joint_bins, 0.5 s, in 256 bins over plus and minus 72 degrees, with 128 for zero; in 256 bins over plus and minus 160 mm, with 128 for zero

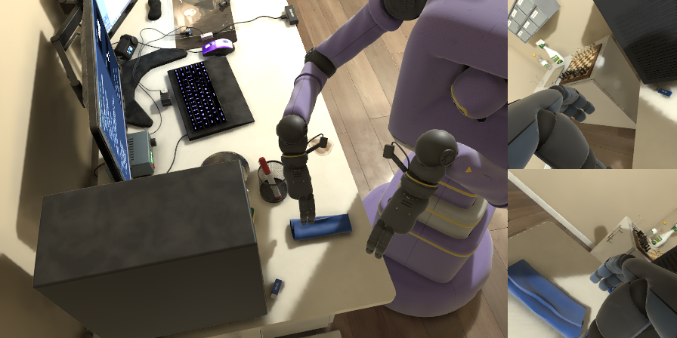R joints 13 37 -12 105 54 -64 -23, 469 -280 98, 5 4 -100, 76 64 6, 83, tips 17 -11 104, 26 92 107, 7 92 107. L joints 53 -13 -45 88 -1 -105 46, 523 -59 266, 0 0 -100, -100 0 0, 83, tips 17 11 104, 26 -92 107, 7 -92 107. Torso joints 363. Camera 982 3 1095, -44 -37 -82, -57 82 -7

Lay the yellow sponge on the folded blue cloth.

146 135 133 107 137 120 125 254 128 128 128 128 128 128 128 128 128 128 128 128 128 128 128 128 255 128 128 128 128 128 128 128 128 128 128
